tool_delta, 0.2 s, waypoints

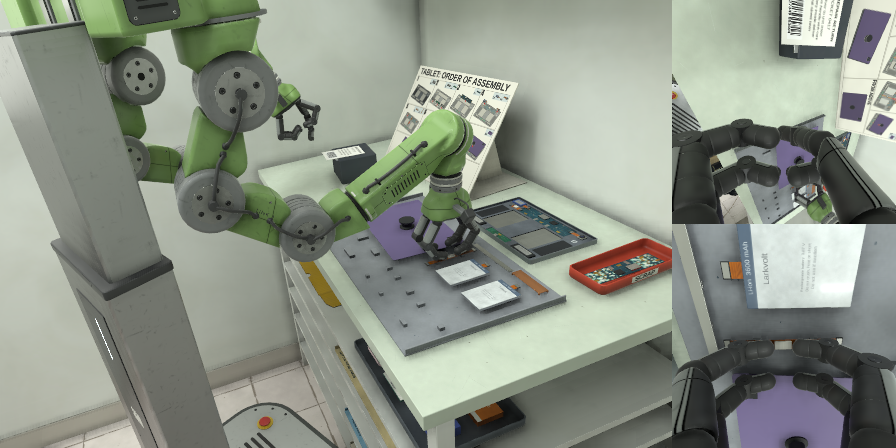R 161 529 868, -2 100 3, -94 0 -34, 15, tips 18 -16 130, 18 16 131, -18 16 131, -18 -16 131. L -114 362 1244, 49 87 -1, 86 -48 19, 0, tips 0 0 147, 18 -11 108, -18 -11 108, -18 11 109. Base. Camera 540, -6 45 89, 99 12 0

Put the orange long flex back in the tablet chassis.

R499500500500500500498t500503500i500498500m500498500r500503500 L500500500t500500500i500500500m500500500r500500500 B500500500
